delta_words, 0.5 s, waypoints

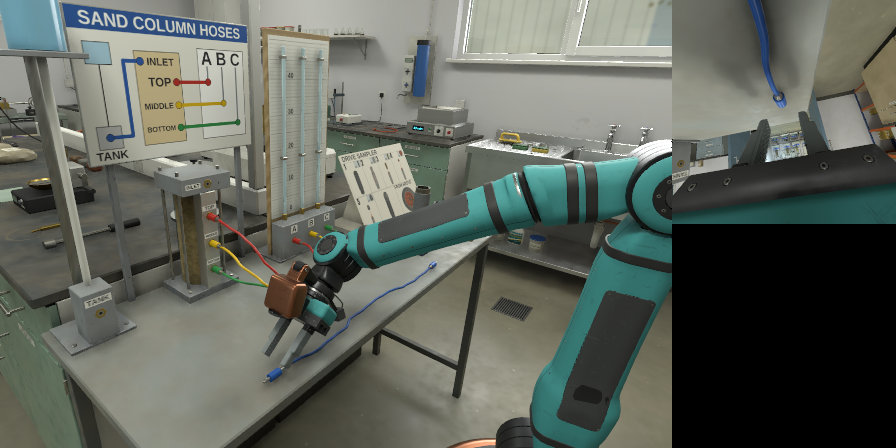R -90 503 621, -49 64 -59, 77 0 -63, 41. Base. Camera 1371, 1 36 93, 100 -4 0

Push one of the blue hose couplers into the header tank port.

R left 2 down 30 near 2 cw 1 B500501500
